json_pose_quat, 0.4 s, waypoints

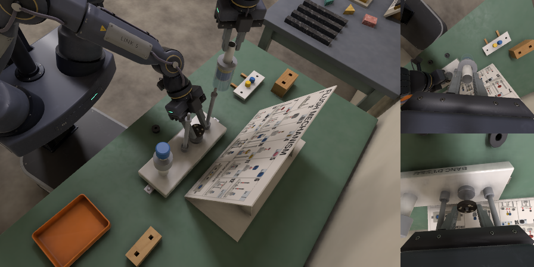R 566 96 86, 55 -9 -83, 16 99 0, 43. L 551 261 279, 0 0 -100, 74 67 0, 25. Base. Camera 714 -297 758, -17 49 -86, 86 50 11
{"right": {"position": [0.566, 0.096, 0.086], "rotation": [0.292, 0.075, 0.953, -0.024], "gripper": 0.043}, "left": {"position": [0.551, 0.261, 0.279], "rotation": [0.002, -0.407, -0.913, 0.001], "gripper": 0.025}, "base": [0.000, 0.000, 0.000]}

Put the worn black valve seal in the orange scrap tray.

{"right": {"position": [0.530, 0.101, 0.120], "rotation": [0.295, 0.072, 0.953, -0.022], "gripper": 0.034}, "left": {"position": [0.551, 0.261, 0.280], "rotation": [0.003, -0.408, -0.913, -0.003], "gripper": 0.016}, "base": [0.000, 0.001, 0.000]}
